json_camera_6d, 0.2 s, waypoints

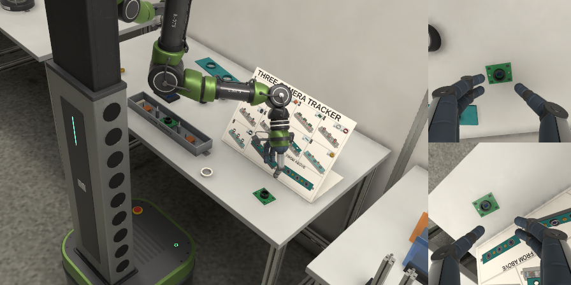R 190 77 1545, -8 77 64, -22 -64 74, 51, tips 0 -34 146, 12 33 147, -12 34 147. L -207 -435 2166, -7 77 63, -51 -57 64, 50, tips 0 34 146, 12 -33 147, -12 -33 147. Base. Camera 1123, 8 -77 -63
{"right": {"position": [0.190, 0.077, 1.545], "rotation": [-0.973, 0.078, -0.218, -0.217, -0.639, 0.738], "gripper": 0.051, "thumb": [0.000, -0.034, 0.146], "index": [0.012, 0.033, 0.147], "middle": [-0.012, 0.034, 0.147]}, "left": {"position": [-0.207, -0.435, 2.166], "rotation": [-0.855, 0.277, -0.439, -0.514, -0.573, 0.638], "gripper": 0.050, "thumb": [0.000, 0.034, 0.146], "index": [0.012, -0.033, 0.147], "middle": [-0.012, -0.033, 0.147]}, "base": [0.000, 0.000, 0.000]}

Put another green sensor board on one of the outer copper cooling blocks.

{"right": {"position": [0.190, 0.077, 1.545], "rotation": [-0.973, 0.079, -0.218, -0.217, -0.638, 0.739], "gripper": 0.051, "thumb": [0.000, -0.034, 0.146], "index": [0.012, 0.034, 0.147], "middle": [-0.012, 0.034, 0.147]}, "left": {"position": [-0.208, -0.426, 2.173], "rotation": [-0.855, 0.277, -0.439, -0.514, -0.573, 0.639], "gripper": 0.044, "thumb": [0.000, 0.029, 0.146], "index": [0.012, -0.028, 0.147], "middle": [-0.012, -0.028, 0.147]}, "base": [0.000, 0.000, 0.000]}
